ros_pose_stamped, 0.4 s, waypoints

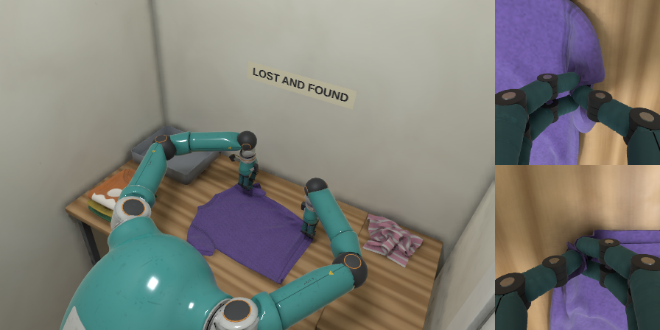R 618 -75 834, 16 3 -99, -97 -18 -17, 0, tips 0 -4 141, 12 7 144, -12 8 144. L 603 232 860, 13 2 -99, 97 18 14, 0, tips 0 4 142, 12 -6 145, -12 -5 144. Base. Camera -233 -552 1885, 56 54 -63, 71 -70 4
right_pose: {position: {x: 0.6182, y: -0.0754, z: 0.8342}, orientation: {x: -0.766, y: 0.637, z: -0.054, w: 0.063}}
right_gripper: {position: 0.0000}
right_thumb: {thumb_x: 0.0000, thumb_y: -0.0045, thumb_z: 0.1411}
right_index: {index_x: 0.0115, index_y: 0.0074, index_z: 0.1445}
right_middle: {middle_x: -0.0115, middle_y: 0.0083, middle_z: 0.1444}
left_pose: {position: {x: 0.6028, y: 0.2317, z: 0.8601}, orientation: {x: 0.640, y: 0.766, z: 0.051, w: 0.044}}
left_gripper: {position: 0.0000}
left_thumb: {thumb_x: 0.0000, thumb_y: 0.0043, thumb_z: 0.1415}
left_index: {index_x: 0.0115, index_y: -0.0062, index_z: 0.1446}
left_middle: {middle_x: -0.0115, middle_y: -0.0055, middle_z: 0.1440}
base: {forward: 0.0000, left: 0.0000, turn_left: 0.000}

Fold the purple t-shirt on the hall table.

right_pose: {position: {x: 0.6088, y: -0.0771, z: 0.8378}, orientation: {x: -0.762, y: 0.634, z: -0.083, w: 0.101}}
right_thumb: {thumb_x: 0.0000, thumb_y: 0.0154, thumb_z: 0.1289}
right_index: {index_x: 0.0115, index_y: -0.0102, index_z: 0.1352}
right_middle: {middle_x: -0.0115, middle_y: -0.0107, middle_z: 0.1354}
left_pose: {position: {x: 0.5719, y: 0.2261, z: 0.8768}, orientation: {x: 0.638, y: 0.763, z: 0.082, w: 0.069}}
left_thumb: {thumb_x: 0.0000, thumb_y: -0.0161, thumb_z: 0.1293}
left_index: {index_x: 0.0115, index_y: 0.0113, index_z: 0.1353}
left_middle: {middle_x: -0.0115, middle_y: 0.0125, middle_z: 0.1349}
